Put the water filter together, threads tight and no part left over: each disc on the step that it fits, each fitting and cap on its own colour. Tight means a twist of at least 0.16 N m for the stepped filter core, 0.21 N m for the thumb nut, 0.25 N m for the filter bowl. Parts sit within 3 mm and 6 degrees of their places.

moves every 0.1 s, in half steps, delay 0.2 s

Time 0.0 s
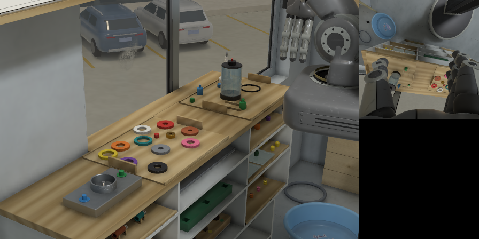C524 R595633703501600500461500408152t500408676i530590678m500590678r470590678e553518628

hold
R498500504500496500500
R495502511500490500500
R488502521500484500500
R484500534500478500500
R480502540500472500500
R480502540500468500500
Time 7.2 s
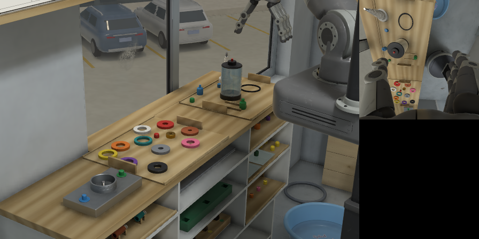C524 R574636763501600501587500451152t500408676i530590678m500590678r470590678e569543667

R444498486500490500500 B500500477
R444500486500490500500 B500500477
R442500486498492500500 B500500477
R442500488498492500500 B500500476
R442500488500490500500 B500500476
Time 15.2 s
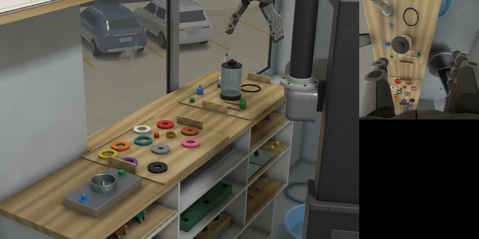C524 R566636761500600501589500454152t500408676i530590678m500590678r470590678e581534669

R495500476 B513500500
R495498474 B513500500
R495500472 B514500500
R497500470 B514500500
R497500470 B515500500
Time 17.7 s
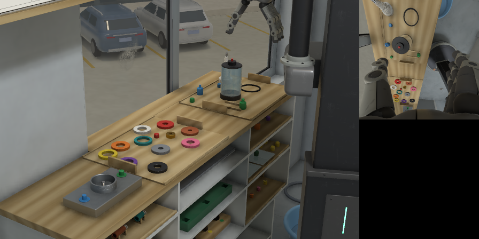C524 R566636761500600501589500454152t500408676i530590678m500590678r470590678e589511684

R496498478 B511500500
R498500480 B510500500
R498500482 B509500500
R498500484 B508500500
R498500484 B507500500
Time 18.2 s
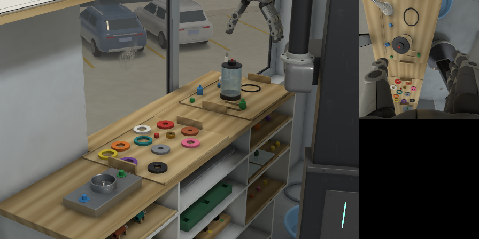C524 R566636761500600501589500455152t500408676i530590678m500590678r470590678e591509686

R499500488 B506500500
R499498490 B506500500
R499500492 B505500500
R499500494
B502500500
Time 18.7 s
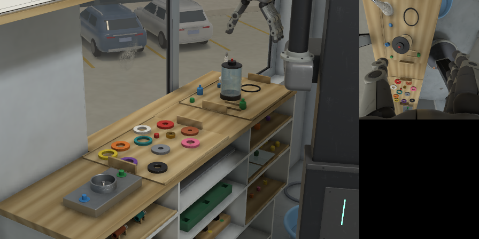C524 R566636761500600501589500455152t500408676i530590678m500590678r470590678e592508687

hold
R502500500
R504500502
R504500500 B500500502
R504500500 B500500503
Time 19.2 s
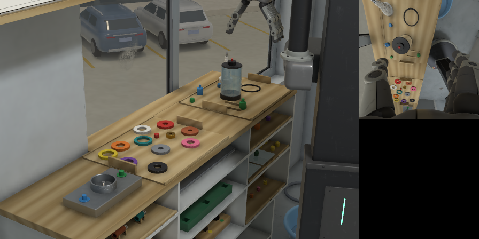C524 R566636761500600501589500455152t500408676i530590678m500590678r470590678e592507688

R504500502 B500500504
R504500504500502500500 B500500504
R506500503 B500500505
R508500503500502500500 B500500506
R508500503 B500500507
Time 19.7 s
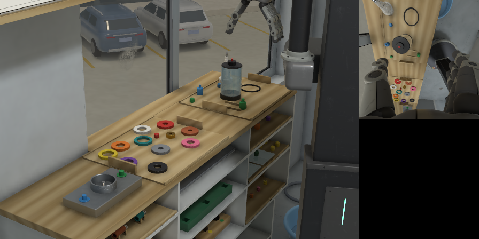C524 R566636761500600501589500455152t500408676i530590678m500590678r470590678e592507688

R508500503500502500500 B500500508
R511500505500504500500 B500500509
R513500505 B500500509
R517500506500502500500 B500500510
R517498508500504500500 B500500511
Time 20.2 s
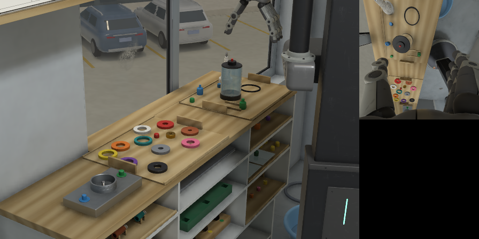C524 R565636761500600501589500455152t500408676i530590678m500590678r470590678e591507687

R517498508500504500500 B500500512
R519500508500504500500 B500500512
R521500508500506500500 B500500513
R523500509500506500500 B500500514
R523500509500506500500 B500500514
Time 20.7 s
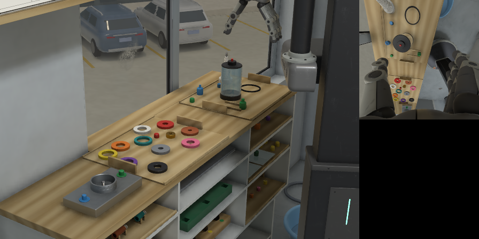C524 R564636760500600500590500456152t500408676i530590678m500590678r470590678e590507687

R525500511500506500500 B500500515
R525500511500506500500 B500500516
R525500511500506500500 B500500517
R527500511500506500500 B500500517
R530500513500506500500 B500500517
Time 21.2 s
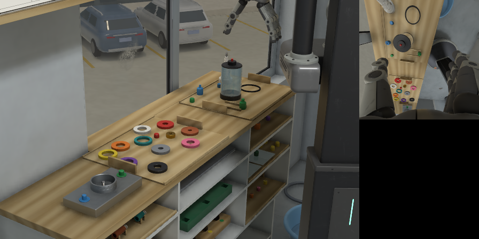C524 R564636760500600500590500456152t500408676i530590678m500590678r470590678e589507687

R532500513500506500500 B500500518
R532500513500508498500 B500500519
R532500515500508498500 B500500520
R532500515500508500500 B500500520
R534500514500508500500 B500500520
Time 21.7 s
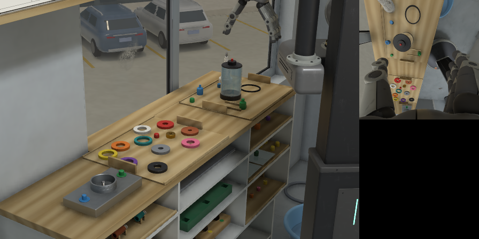C524 R563636760501600500590499457152t500408676i530590678m500590678r470590678e587507686

R536498516500508500500 B500500521
R536500516500508500500 B500500521
R536500516500508500500 B500500522
R538500516500508500500 B500500522
R538500516500508500500 B500500522
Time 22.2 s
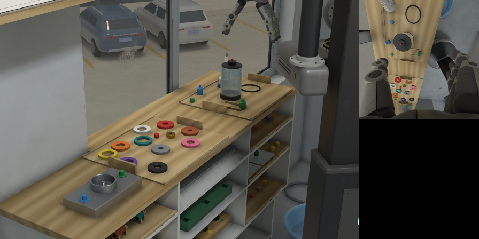C524 R563636760500600500590500457152t500408676i530590678m500590678r470590678e586507686

R540500516500510500500 B500500523
R540500516500510500500 B500500523
R540498518502508500500 B500500523
R540500518502508500500 B500500524
R540500518500510500500 B500500524
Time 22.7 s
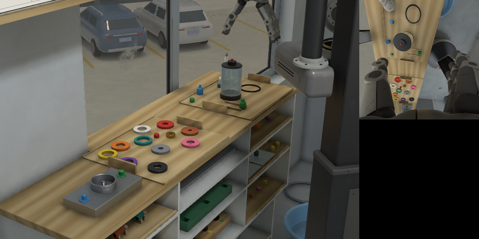C524 R563636760500600500590500457152t500408676i530590678m500590678r470590678e584507685

R542500519500510498500 B500500524
R542500519500510498500 B500500524
R542500517500510500500 B500500525
R542500517500510500500 B500500525
R544498519500510500500 B500500525
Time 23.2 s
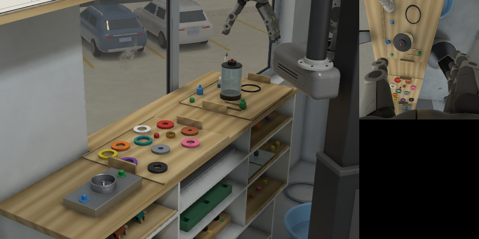C524 R563636760501600500590500457152t500408676i530590678m500590678r470590678e582508684

R544498519500510500500 B500500524
R544500519500510500500 B500500524
R542500519500510500500 B500500525
R542500519500510500500 B500500525
R544500517500510500500 B500500525
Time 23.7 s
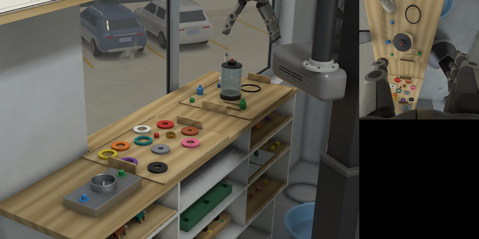C524 R563636760500600500590500457152t500408676i530590678m500590678r470590678e580508684

R544500517500510500500 B500500524
R544500519500510500500 B500500524
R542500519500510500500 B500500524
R542500517500510498500 B500500524
R542500517500510498500 B500500524
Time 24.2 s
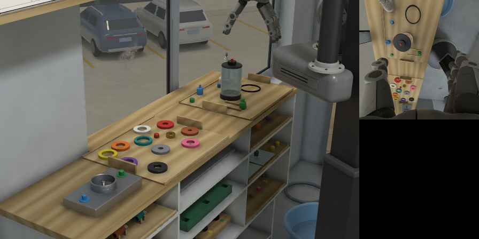C524 R564636760500600500590500457152t500408676i530590678m500590678r470590678e578508683

R542500517500510500500 B500500524
R542500517502510500500 B500500524
R542500517502510500500 B500500523
R542500517500510500500 B500500522
R542500519500510500500 B500500522
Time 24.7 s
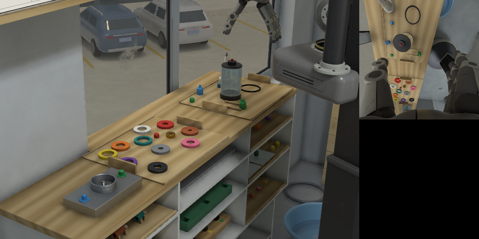C524 R564636760500600501590500456152t500408676i530590678m500590678r470590678e576508682

R540500518500508500500 B500500522
R538500516500508500500 B500500522
R538498516500510500500 B500500522
R538498516500510500500 B500500521
R538500516500508500500 B500500520
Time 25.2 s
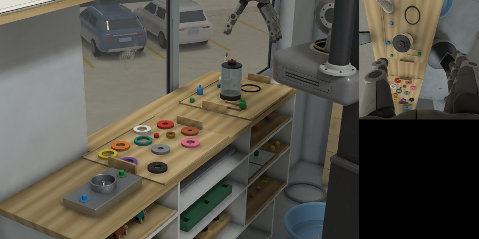C524 R564636760500600500590500456152t500408676i530590678m500590678r470590678e574509682

R538500516500508498500 B500500519
R538500516500508498500 B500500519
R536500514500508500500 B500500519
R534500514500508500500 B500500519
R532500515500508500500 B500500518
